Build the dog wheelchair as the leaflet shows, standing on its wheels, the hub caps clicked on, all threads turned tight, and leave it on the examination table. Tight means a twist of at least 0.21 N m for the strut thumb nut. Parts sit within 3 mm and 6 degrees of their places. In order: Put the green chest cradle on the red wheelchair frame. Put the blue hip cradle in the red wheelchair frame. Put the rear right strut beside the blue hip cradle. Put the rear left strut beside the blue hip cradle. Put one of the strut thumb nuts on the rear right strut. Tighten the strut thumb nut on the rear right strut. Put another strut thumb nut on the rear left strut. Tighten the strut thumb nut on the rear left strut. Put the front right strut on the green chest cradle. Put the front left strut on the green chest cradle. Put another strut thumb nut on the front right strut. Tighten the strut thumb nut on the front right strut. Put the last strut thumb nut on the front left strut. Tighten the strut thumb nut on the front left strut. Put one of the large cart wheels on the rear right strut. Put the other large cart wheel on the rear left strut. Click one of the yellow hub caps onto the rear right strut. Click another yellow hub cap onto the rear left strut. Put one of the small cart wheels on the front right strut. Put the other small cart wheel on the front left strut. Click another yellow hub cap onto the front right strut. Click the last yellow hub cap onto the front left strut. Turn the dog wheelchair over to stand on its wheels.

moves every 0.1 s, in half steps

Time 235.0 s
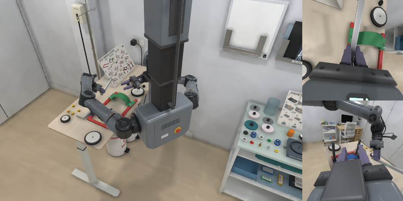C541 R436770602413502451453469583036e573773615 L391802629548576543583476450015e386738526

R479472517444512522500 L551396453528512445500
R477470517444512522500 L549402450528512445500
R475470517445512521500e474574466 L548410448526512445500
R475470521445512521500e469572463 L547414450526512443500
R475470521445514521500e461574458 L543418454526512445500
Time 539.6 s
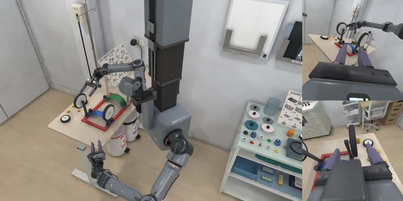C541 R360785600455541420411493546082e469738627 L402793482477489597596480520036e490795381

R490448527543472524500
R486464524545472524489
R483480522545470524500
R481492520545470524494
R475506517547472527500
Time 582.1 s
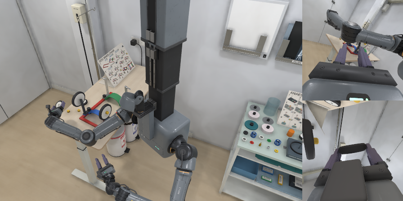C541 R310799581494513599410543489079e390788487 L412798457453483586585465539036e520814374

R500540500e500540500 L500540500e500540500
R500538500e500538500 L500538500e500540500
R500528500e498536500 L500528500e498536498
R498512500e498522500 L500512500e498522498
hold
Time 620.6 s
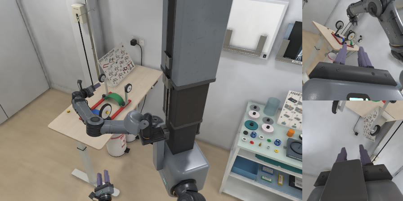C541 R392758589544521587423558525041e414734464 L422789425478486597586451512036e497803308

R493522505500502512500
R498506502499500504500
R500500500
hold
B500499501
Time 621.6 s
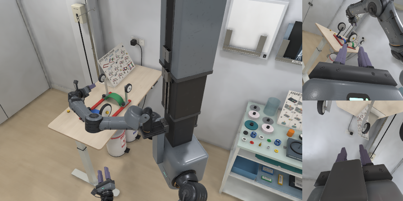C541 R378760593537523590418553520041e411734470 L422789431472486595585451518036e503803318

B484447539
B483442544
B483439546
B482439546
B482440545
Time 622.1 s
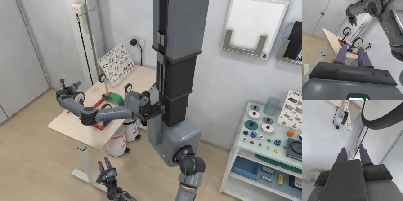C541 R348760600521523595416553506041e402734484 L418789448456486588581451532036e518803349

B483443544
B485447540
B487454535
B489463528
B491472521
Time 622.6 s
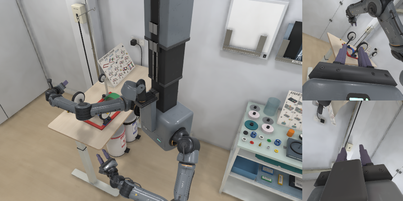C541 R323760601508523597416553495041e392734494 L414789460444485582576451543036e526803377

B496483513
hold
hold
hold
hold
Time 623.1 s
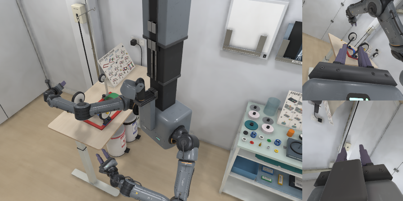C541 R321760600507523597416554493041e390734495 L413789460443486581575451544036e527803381

hold
hold
hold
hold
hold
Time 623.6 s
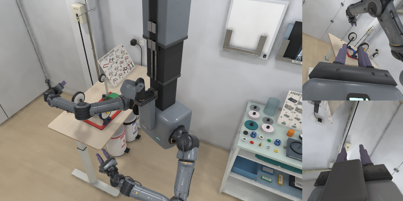C541 R321760600507523597416553493041e390734495 L413789461443486581575451544036e527803381

hold
R500508500e500508500 L500508500e500508500
R500524500e500524500 L500524500e500524500
R500538500e500538500 L500538500e500538500
R500548500e500546500 L500548500e502544502
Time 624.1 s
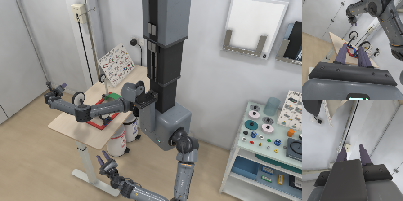C541 R321767600507523597416553493041e390739495 L413795461443486581575451544036e527808381

R500550500e500544500 L500550500e502542502
R500544500e500540500 L500544500e502540500
R500540500e500540500 L500540500e500540500
R500538500e500540500 L500538500e500540500
R500538500e500540500 L500538500e500540500
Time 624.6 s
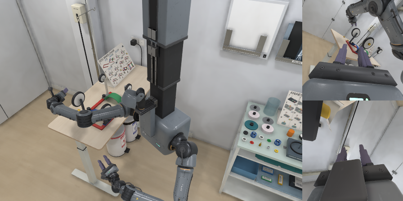C541 R321779600507523597416553493041e389751495 L413808461443486581575451544036e527819382

R500538500e500538500 L500538500e500540500
R500532500e500536500 L500532500e500538498
R500518500e502526500 L500516500e499526496
L500504500
hold
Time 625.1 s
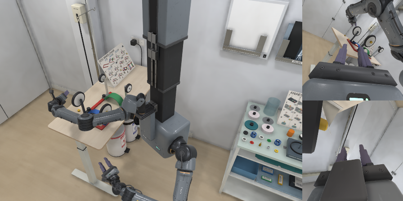C541 R321784600507523597416554493041e390758495 L413813461443485581575451544036e526827381

hold
hold
R500506500500500502500
R495526495494502513500
R487550490488504525500
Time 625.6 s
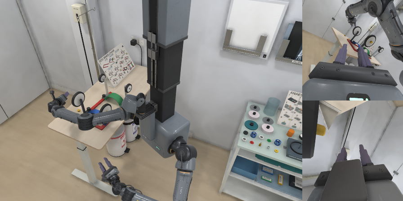C541 R320788599506526596412547493041e389758495 L413813461443486581575451544036e527827381

R482574485485508534500
R480590483482512540500
R480598485480516542500
R483600490480520540500
R488592498483520534500
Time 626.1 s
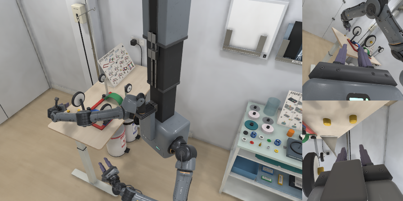C541 R315814596507544590401511502041e385758504 L413813461443486581575451544036e527827381

R491580507486518528500
R496564512490512517500
R500546514495506507500
R501524508
hold
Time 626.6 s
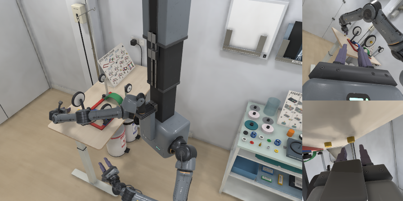C541 R314826599509549587401500510041e381763511 L413813461443486581575451544036e527827381

hold
R498500500
hold
R502502502
R502508502
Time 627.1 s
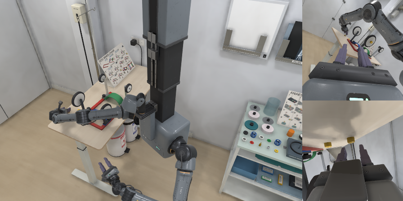C541 R314827599509550586400500510041e381763511 L413813461443486581575451544036e527827381

R499514506498498500500
R501520510
R501524510500500500460
R501520508500500500460
R501514506500500500460
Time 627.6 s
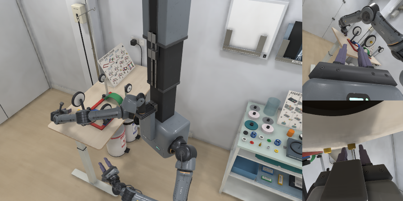C541 R314832601508550586400500509031e380766513 L413813461443486581575451544036e527827381

R500508502500500500461
R500502500
hold
hold
hold
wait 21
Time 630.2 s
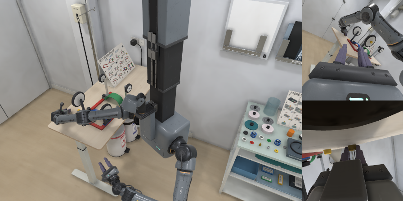C541 R314833601508550586400500509022e380766514 L413813461443486581575451544036e527827381

R500486498
R500470498
R500464500
R502470502
R500484502
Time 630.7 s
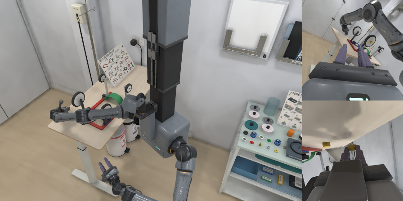C541 R314826601508550586400500509022e381762512 L413813461443486581575451544036e527827381

R500494500
hold
hold
L500498500
R500492500e500488502 L500492500e500492500
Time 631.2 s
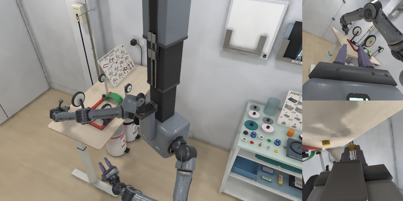C541 R315825601508550586400500509022e381761512 L413813461443486581575451544036e527827381

R500478500e500474502 L500478500e500478500
R498462500e500462500 L500462500e500464500
R498452500e500454498 L500452500e500456500
R500446500e502450498 L500448500e498454498
R502454500e500456500 L500456500e498458498
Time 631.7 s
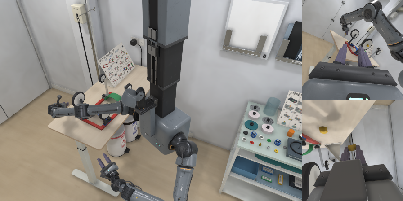C541 R314813601508550586400500509022e381751512 L413801461443486581575451544036e526817381

R500462500e500460500 L500460500e500462500
R500464500e500462500 L500462500e500462502
R500460500e500460500 L500460500e500460500
R500462500e500462500 L500464500e500460500
R500472500e498466502 L500472500e502462502
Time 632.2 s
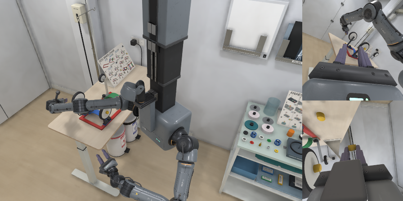C541 R314802601508550586400500509022e381740513 L413790461443486581575451544036e526806381

R500488500 Le502478502
hold
hold
hold
hold
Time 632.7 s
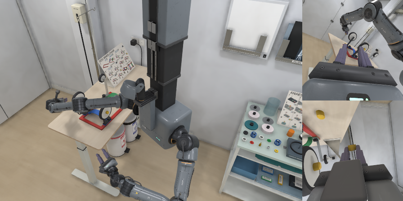C541 R314802601508550586400500509022e381738513 L413790461443486581575451544036e527804381

R514484516496500485500
R527468536494502469500
R540460560490504458500
R548456577487504452500
R554458590483504449500
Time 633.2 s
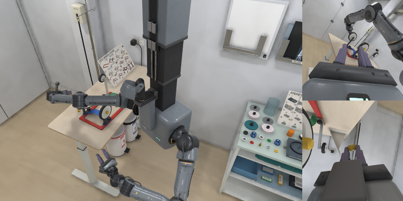C541 R324793616528552581407535510022e380735520 L413790461443486581575451544036e527804381

R555462597479504449500
R559468599477504450500
R561474599476504452500
R563480598474502454500
R567486596470502455500
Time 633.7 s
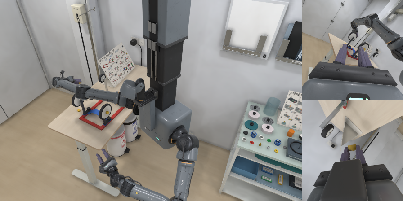C541 R342785642555551566433575498022e378737545 L413790461443486581575451544036e527804381

R572492593466504457500
R577496587463504459500
R580504576463504460500
R582512562461504460500
R579516543463504464500
